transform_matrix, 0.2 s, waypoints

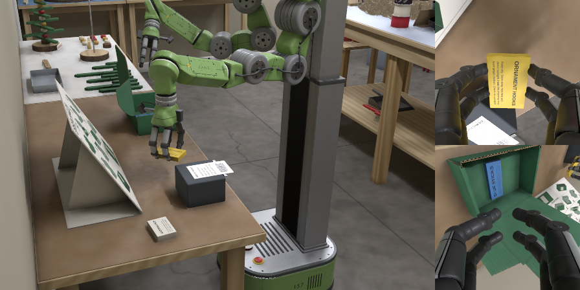R 490 -218 1030, 32 63 -71, 2 74 67, 14, tips 19 -15 147, 18 15 147, -18 15 147, -18 -15 147. L 568 351 928, 1 0 -100, -67 -74 -1, 47, tips 19 32 146, 18 -31 146, -18 -31 146, -18 32 146. Base. Camera 906 1647 1574, -32 -85 -42, -94 35 1
right matrix: -0.946 0.020 0.324 0.490 0.231 0.742 0.629 -0.218 -0.228 0.670 -0.707 1.030; gripper: 0.014; thumb: 0.019 -0.015 0.147; index: 0.018 0.015 0.147; middle: -0.018 0.015 0.147; ring: -0.018 -0.015 0.147
left matrix: 0.739 -0.674 0.007 0.568 -0.674 -0.739 0.003 0.351 0.003 -0.007 -1.000 0.928; gripper: 0.047; thumb: 0.019 0.032 0.146; index: 0.018 -0.031 0.146; middle: -0.018 -0.031 0.146; ring: -0.018 0.032 0.146
base: 0.000 0.000 0.000

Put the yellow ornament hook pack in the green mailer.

right index: 0.018 0.015 0.146
left matrix: 0.739 -0.674 0.000 0.569 -0.674 -0.739 0.001 0.351 -0.001 -0.001 -1.000 0.930; gripper: 0.032; thumb: 0.019 0.002 0.135; index: 0.018 0.012 0.127; middle: -0.018 0.012 0.126; ring: -0.018 -0.012 0.126
